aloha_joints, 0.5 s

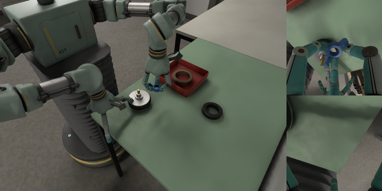R joints 98 27 -107 120 -116 80 -10, 407 -59 12, 4 12 -99, -17 -98 -12, 142, tips 0 -110 126, 95 55 129, -96 55 129. L joints 93 31 -83 101 -128 122 35, 493 131 110, 1 0 -100, 99 12 1, 28, tips 0 23 146, 19 -11 145, -18 -10 145. Torso joints 256. Camera 804 -247 582, -49 47 -73, 72 69 -3
[1.631, 0.540, -1.441, 1.759, -2.230, 2.127, 0.614, 0.20, 0.000, 0.023, 0.146, 0.019, -0.011, 0.145, -0.018, -0.010, 0.145, 1.715, 0.471, -1.870, 2.099, -2.021, 1.403, -0.170, 1.00, 0.000, -0.110, 0.126, 0.095, 0.055, 0.129, -0.096, 0.055, 0.129, 0.256]

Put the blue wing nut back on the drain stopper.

[1.548, 0.467, -1.345, 1.957, -2.303, 2.224, 1.184, 0.09, 0.000, 0.011, 0.141, 0.005, -0.003, 0.138, -0.004, -0.001, 0.138, 1.721, 0.410, -1.911, 2.058, -2.011, 1.456, -0.181, 1.00, 0.000, -0.102, 0.131, 0.096, 0.055, 0.128, -0.096, 0.055, 0.128, 0.255]
